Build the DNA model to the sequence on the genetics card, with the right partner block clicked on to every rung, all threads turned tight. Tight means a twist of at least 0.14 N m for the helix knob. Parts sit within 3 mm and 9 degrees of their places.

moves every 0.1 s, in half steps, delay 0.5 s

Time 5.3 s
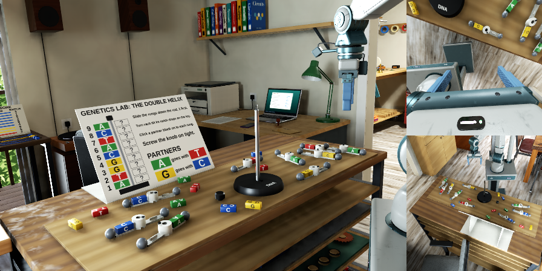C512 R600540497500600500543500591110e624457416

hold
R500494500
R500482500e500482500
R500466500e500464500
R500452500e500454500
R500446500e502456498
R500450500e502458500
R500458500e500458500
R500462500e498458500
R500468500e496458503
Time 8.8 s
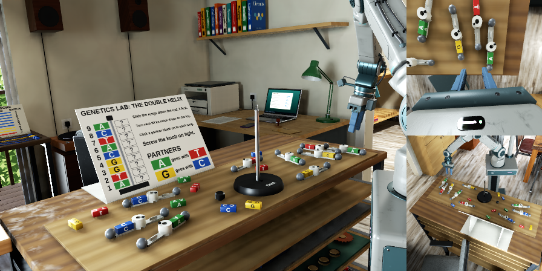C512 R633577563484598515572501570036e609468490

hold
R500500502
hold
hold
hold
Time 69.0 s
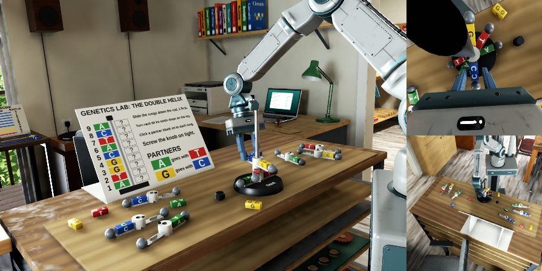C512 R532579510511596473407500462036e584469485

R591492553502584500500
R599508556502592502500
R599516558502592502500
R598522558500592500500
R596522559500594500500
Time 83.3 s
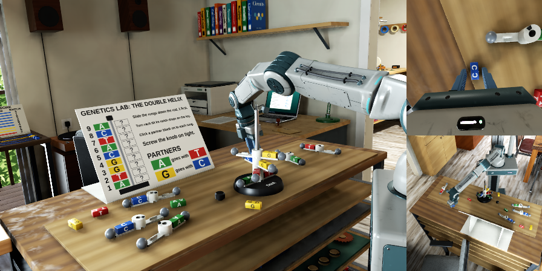C512 R547597582523597511542500409036e557514495

hold
R500482500
R499464496500502500500
R495450482500508500500
R490446461498514500500
R481450426498528500500
R477456396500540500500
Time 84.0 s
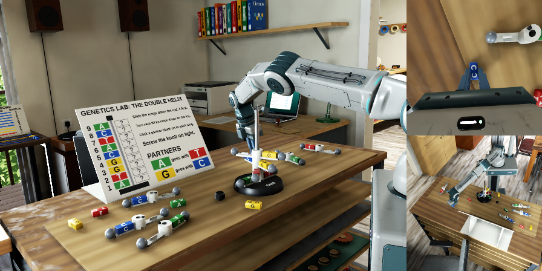C512 R547597582523597511542500409017e557513495

R472454379500548498500e452430408
R471446373498550498500e458436405
R469446373498550500500
R469450371498550500500
R467458369498548500500
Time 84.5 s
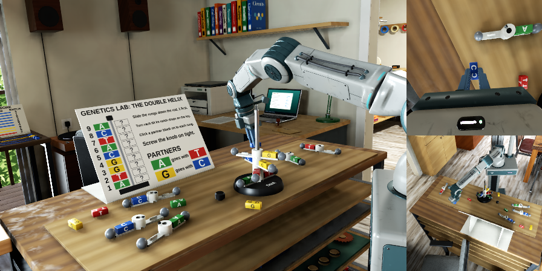C512 R544585571524597507528500404017e550498483

R466464367498546500500
R466470378498544500500
R470476391498538498500
R478482416498530498500
R483488442498520500500
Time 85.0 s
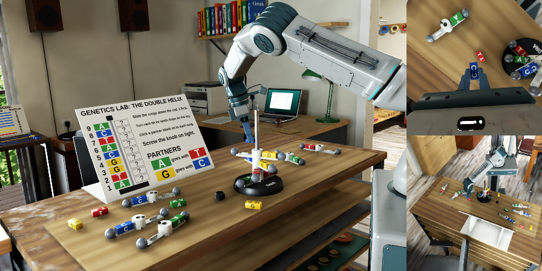C512 R536571538525597496484500401017e543482458

R489492465500512500500
R493496479500508500500
R496498488
hold
hold
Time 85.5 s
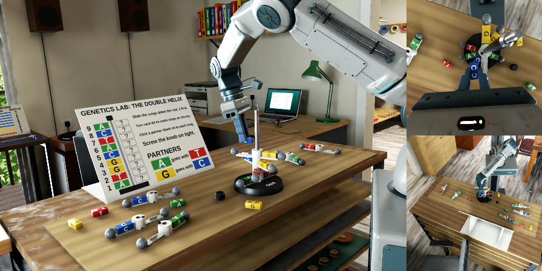C512 R529565510523597488453500412017e542473440

hold
hold
R500510500497500496500
R500520502497500494500
R498530502497500494500
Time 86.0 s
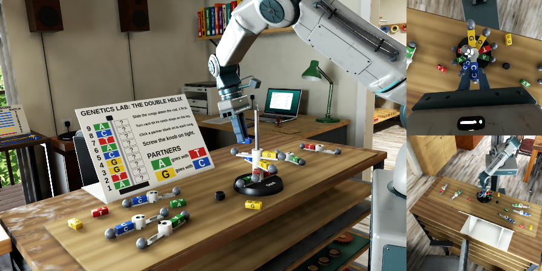C512 R527564506522597487448500414017e543472438

R500532500
R502528500
R500522502
R500516502
R500514500
hold
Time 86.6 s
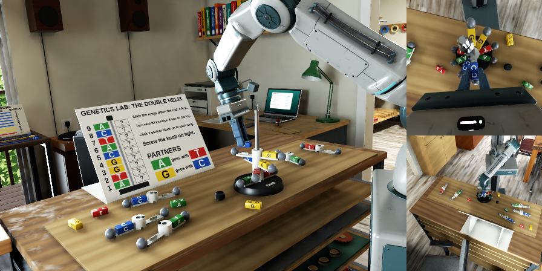C512 R527568507525596485448500414017e540476440

R498506500
hold
hold
R500500500500500500500
hold
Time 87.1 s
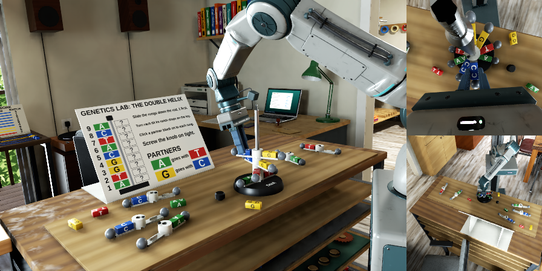C512 R528573507525595485448500414017e539478441

hold
hold
R500500500500500500519
hold
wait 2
R498496502
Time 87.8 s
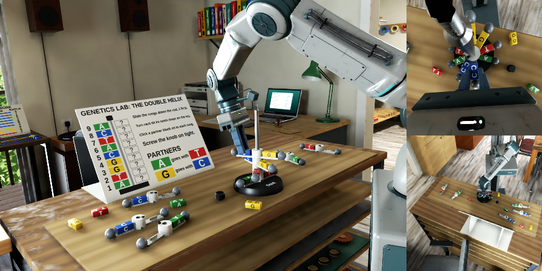C512 R528573507526595485448500414017e539478441

R492484503
R484472502500498500500
R471460492500492500500
R454460474500484502500
R433478445500472502500
R418500423500462502500
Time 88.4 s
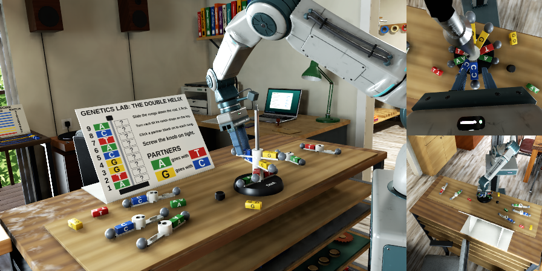C512 R527572507526595485448500414036e539478441

R407516415500456500500
R402524413502454502500
R402530413500454502500
R402530413500456502500
R401530417500454502500
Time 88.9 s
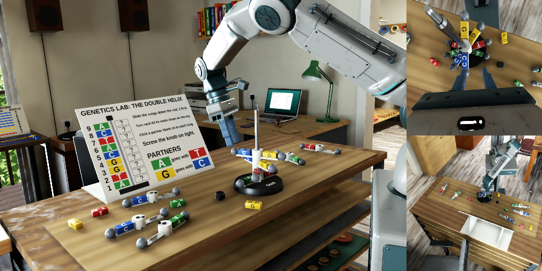C512 R515565499527596489462500407036e539475433

R401530417500454502500
R401530416500454502500
R401530416500454502500
R400530414498454500500
R407528419498456500500
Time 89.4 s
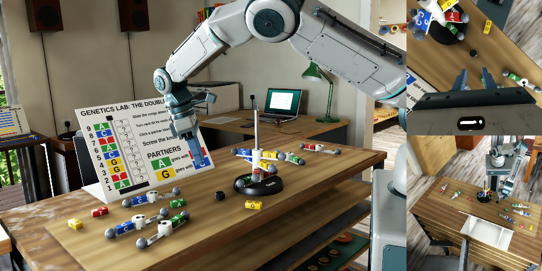C512 R490572476528596501503500400036e533482420

R417526427500460502500
R430520439500468502500
R449516455500476502500
R466512473498484502500
R479506483498490502500
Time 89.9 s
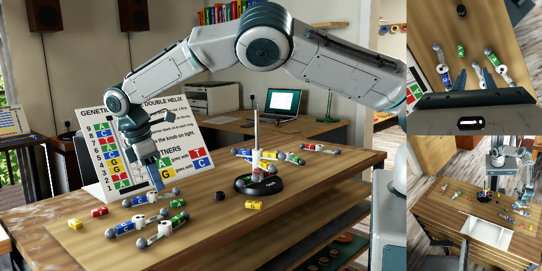C512 R463580454525596511544499410036e526498414

R486502490500494500500
hold
hold
hold
hold
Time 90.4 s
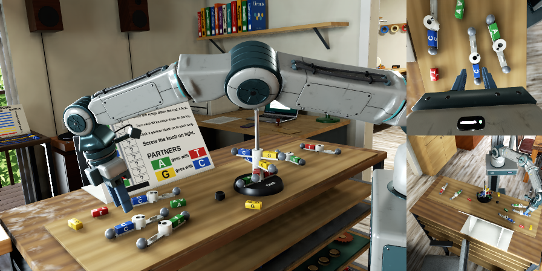C512 R449584441520597517564500423036e522510414

hold
R506516497
R510532497
R508546497
R502550500
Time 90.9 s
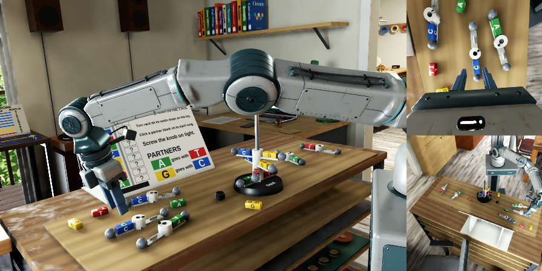C512 R448585440520596517565500424036e521512415

R500544500
R498528500
R500512500
hold
R500500500
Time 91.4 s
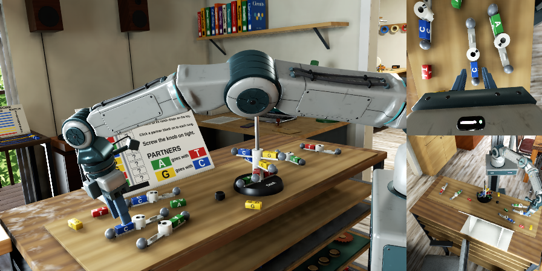C512 R449593440520596517565500424036e521514413

R500500500500500500464
hold
hold
hold
hold
hold
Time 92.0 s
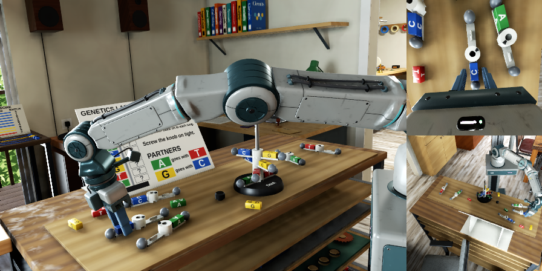C512 R449597440520596517565500424036e521516413

R502484502
R507464503500496502500
R523436517500484502500
R543420532500468500500e532398471
R566416553500452498500
R584422564500442498500
R591426570500436498500
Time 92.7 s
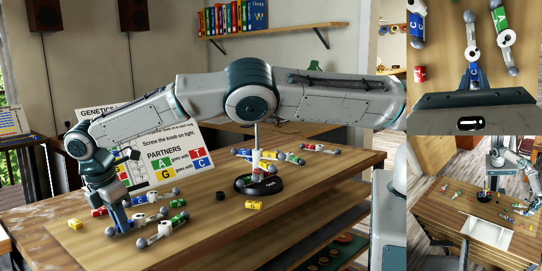C512 R449594440519597517566500425017e521513412

R593426571502434500500
R593426569502434500500
R593424569502436498500
R591424572500436498500
R589424570500436498500
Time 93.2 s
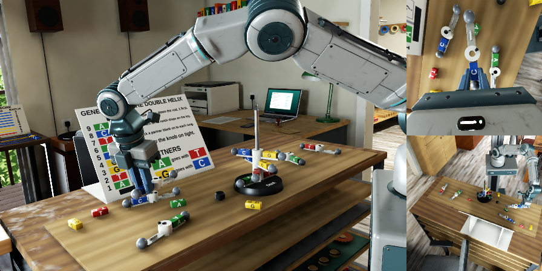C512 R467574454510597523592500460017e535481408

R591424570502436498500
R591426570502434498500
R591430572500432498500
R594432573500432500500
R596440573500430500500
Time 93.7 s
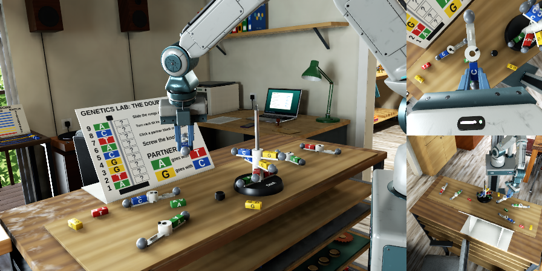C512 R491554472494597525598501519017e561453419

R596450573502428500500
R596462577502426498500
R598472579502424498500
R592484573500428500500
R580494565500436500500
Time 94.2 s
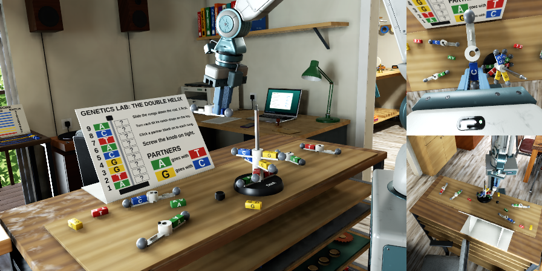C512 R515535491480597517568501573017e589441430

R560500550502452498500
R542502536502466500500
R527502520502478500500
R516502514500486500500
R507502505
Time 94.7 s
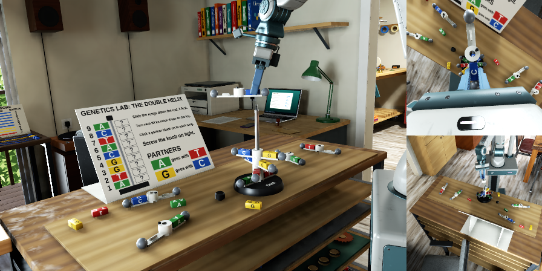C512 R539529510474596502511501599017e597440438

R502500502
hold
hold
hold
R500502488
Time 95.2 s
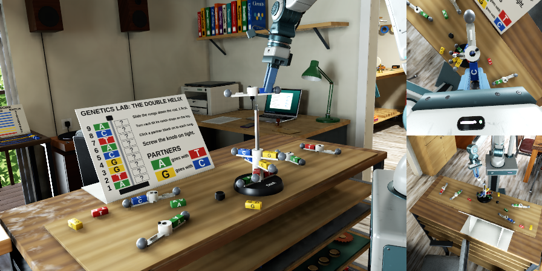C512 R546529516474596497491500600017e596442442

R500502476
R501502464
R500502458
R502504457
R502506459
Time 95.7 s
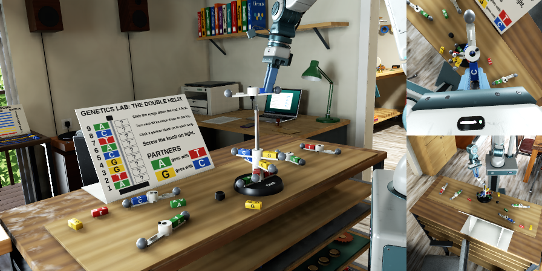C512 R546529515474596497492500600017e596441441

R501512467
R499518480
R499522490
R499524496
R500526500
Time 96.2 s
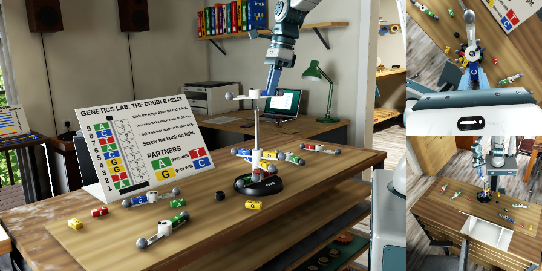C512 R547530505474596498492500600017e602439435

R500524502
R500524500
R500520500
R500512500
hold
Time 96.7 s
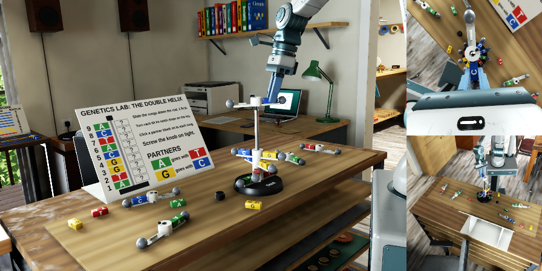C512 R546536502474596498492500600017e601439435

hold
hold
R500516500
R500538500
R498566502
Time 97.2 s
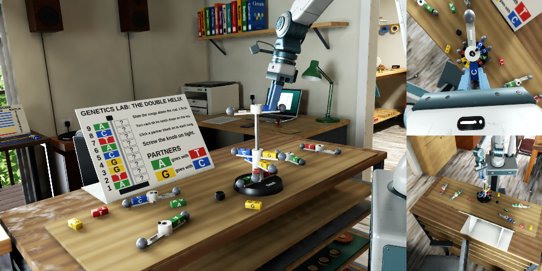C512 R547540502474597498492500600017e600440436

R498586502
R498586502
R498572502502500500500
R498552502
R498538500
R498526502
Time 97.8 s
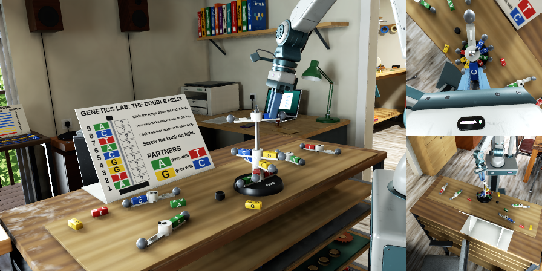C512 R547550502474596497492500600017e594442441

R498518502
hold
hold
R498502500500502500519
hold
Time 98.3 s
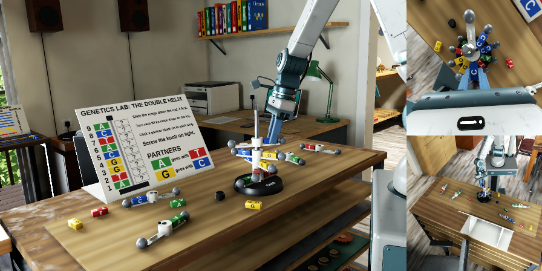C512 R547566502474597498491500600017e588445448

hold
hold
R502496500
R506484501
R510470499
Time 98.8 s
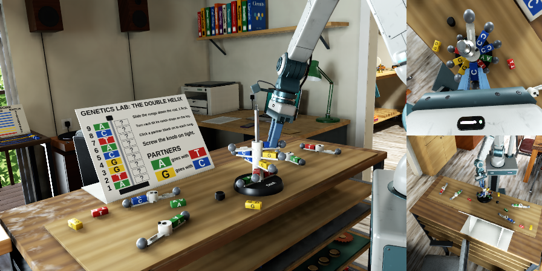C512 R547568502474596498492500600036e587446449

R506454483500506502500
R495448464500514502500
R468452436501524504500
R441464416499532506500
R416480411499536506500
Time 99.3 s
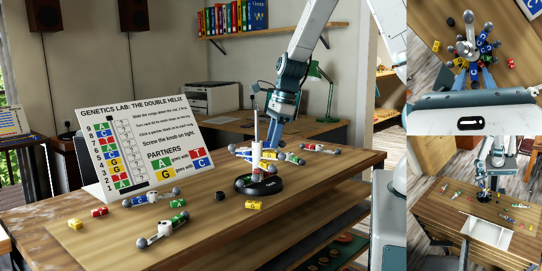C512 R547566502474597498492500600036e589444447

R399494418499534506500
R385508432501530506500
R377518445501524506500e425514487
R372524456501520506500
R371530462501518504500
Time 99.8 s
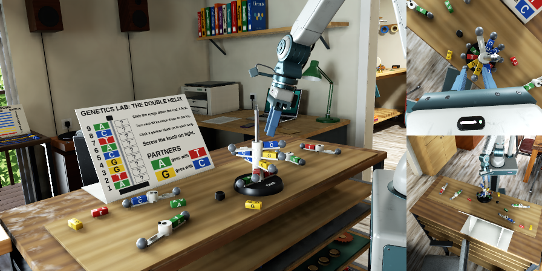C512 R539554487471596504512500599036e598439433

R372532466501518504500
R372534470501516506500
R373536472501516506500
R373536472501516504500
R371536472503516504500
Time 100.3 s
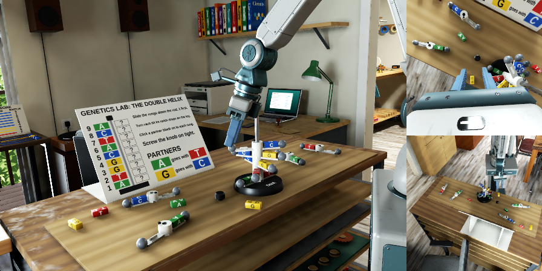C512 R508558472468594512534499594036e579444429

R373536472503516504500
R373536472503516504500e413592456
R373536474501516504500e417602460
R371536474501516504500
R373536474503516506500
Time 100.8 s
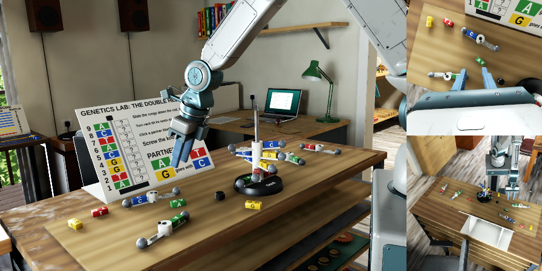C512 R475568463468593518548500588036e553460420

R383534477503514504500
R396530479503512504500
R421522487501510504500
R446516492500506502500
R464508499500504502500
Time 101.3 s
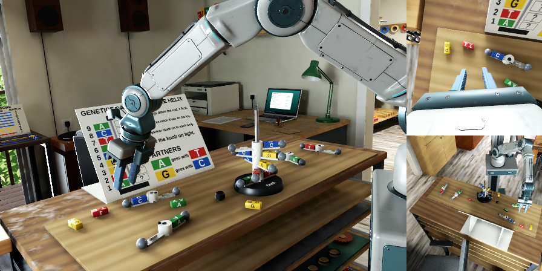C512 R441577455469592524560500580036e531488410

R475508498
R486506500500502500500
hold
hold
hold
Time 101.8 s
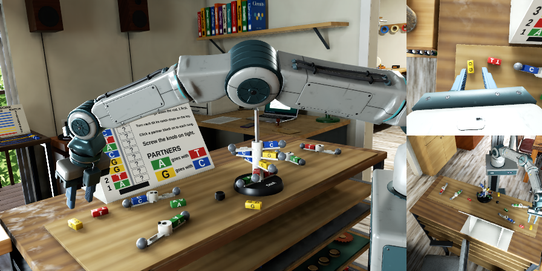C512 R419584450469591528567500574036e521513415

hold
R502514502500500502500
R502532502
R502546502
R500552502
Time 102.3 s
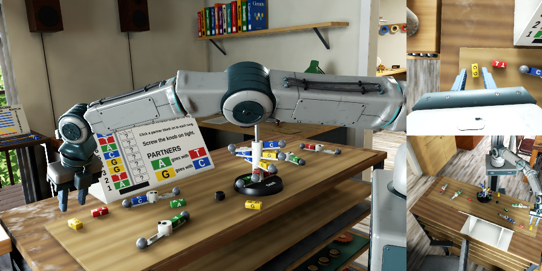C512 R417585450470591529568500573036e520517418

R500544502
R498528500
R500512500
R500504500
hold
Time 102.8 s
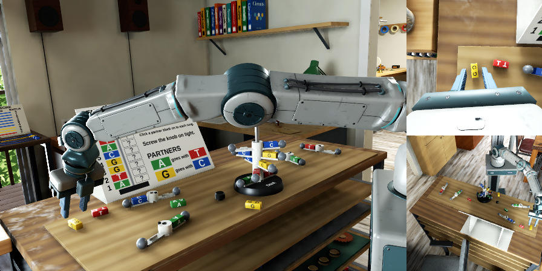C512 R417592450469591529568500573036e520520417

R500500500500500500464
hold
hold
hold
hold
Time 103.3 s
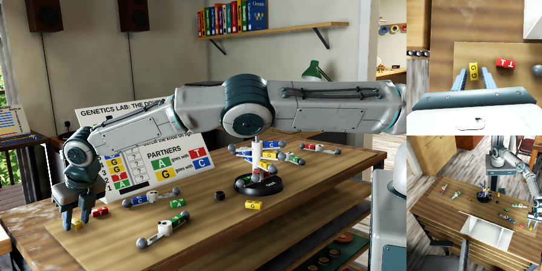C512 R417597450469591529568500573036e519523417

hold
R502482502
R507464503500502500500
R525448508500512500500
R555446518500524500500
R587450528500542500500
R613460538500556498500
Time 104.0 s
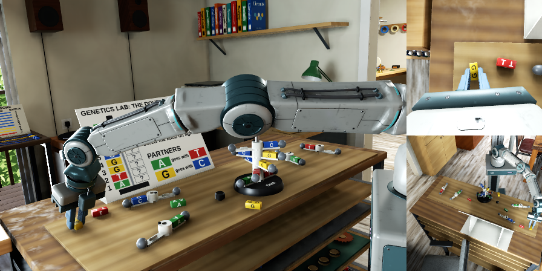C512 R417597450469591529568500573017e519522417

R624464545500564498500e532434443
R624464548500570498500e531450451
R622460549500574500500e525460464
R620456549500574498500e523468474
R618452549500574498500
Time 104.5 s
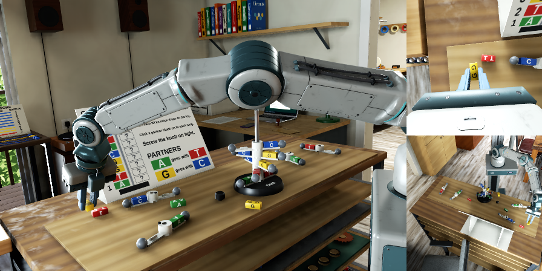C512 R431585455476591535583501556017e525502406

R616452548500576498500
R614452550500576498500
R615454552500576498500
R617460556500576498500
R616466558500576500500
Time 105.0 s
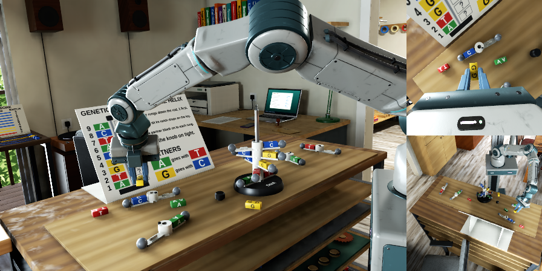C512 R463574467501591542600500496017e532490398

R616472562500576500500
R614478564500576498500e489500548
R606486561500570498500e487506552
R591492555500560500500e490506554
R571494544500546500500
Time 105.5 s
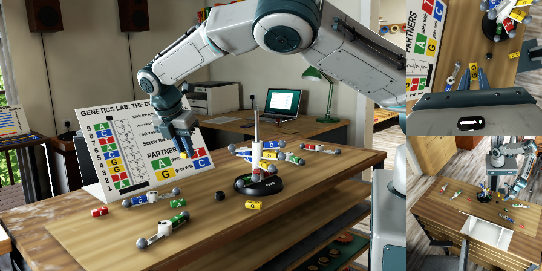C512 R493562481528591532575500434017e535484402

R549496531500532500500
R531500520500520498500
R520500511500512498500
R509500507500506500500
hold
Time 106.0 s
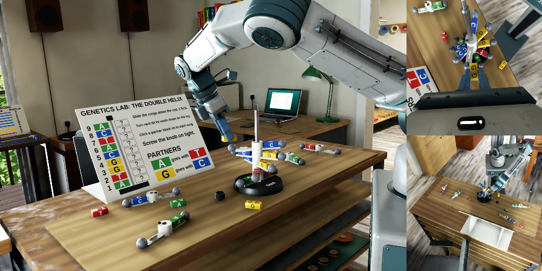C512 R520558496541591510523500403017e533484415

hold
hold
hold
R502508500500500498500
R502518500501498494500
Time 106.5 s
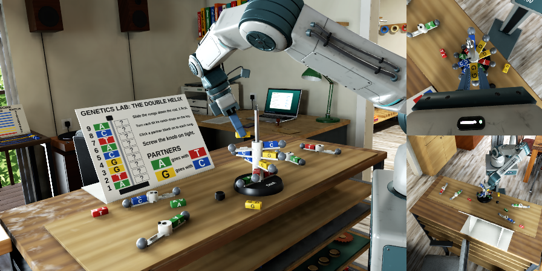C512 R526558500542591503508500400017e532484418

R502528502
R500532500
R502530500
R500524500
R500518500
R500514500
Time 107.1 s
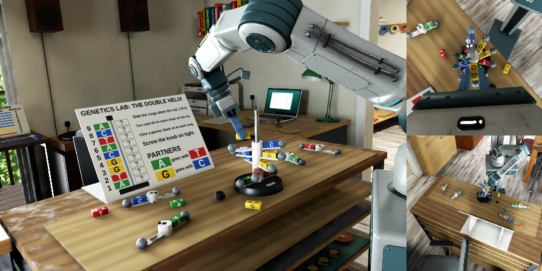C512 R526561500545589504510500400017e531486418

hold
R498506500
hold
hold
R500500500500500500500
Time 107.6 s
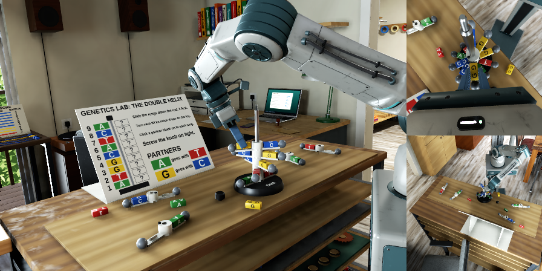C512 R527566500545589504509500400017e530489419

hold
hold
hold
R498500500500500500519
hold
hold
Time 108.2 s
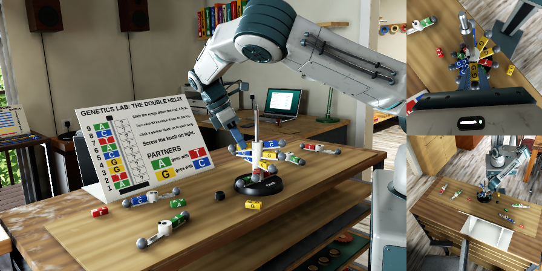C512 R527567500545589505509500400017e529489419

hold
R500494500
R494482501
R489464508500494502500
R494444527498480502500
R511432551499464504500
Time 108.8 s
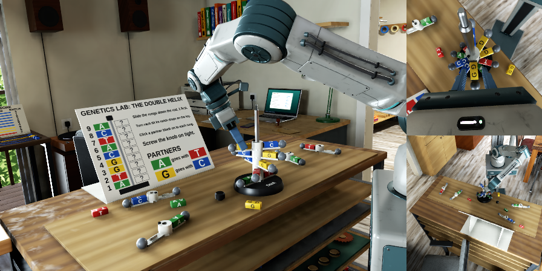C512 R526567500545589505509500400036e529489419

R536434580499444506500
R560448594497426508500
R578466594495418507500
R591486584495414507500
R600508574495412507500
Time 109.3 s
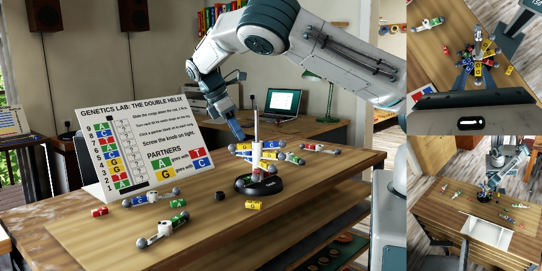C512 R526556506543590510523500403036e533483421

R599528568495416505500
R592548563494424503500
R581562559494430503500e574474590
R571570554494436501500
R566578551494442501500
